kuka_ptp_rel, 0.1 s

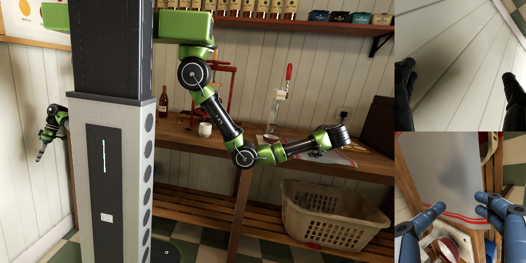R joints 89 33 86 79 -89 120, 287 -790 956, 65 -4 -76, -75 8 -65, 44, tips 0 -31 145, 12 30 147, -12 30 147. L joints 73 -11 127 -28 -112 -36, 136 600 778, 9 61 -79, -75 -48 -46, 126, tips 0 75 145, 12 -74 147, -12 -74 147. Torso joints 504. Camera -713 -379 1263, 94 15 -29, 19 -98 10

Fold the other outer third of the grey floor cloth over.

R: PTP_REL {A1 1.45, A2 -0.94, A3 -1.45, A4 4.15, A5 -0.18, A6 -2.47}
R: GRIP(44.2)
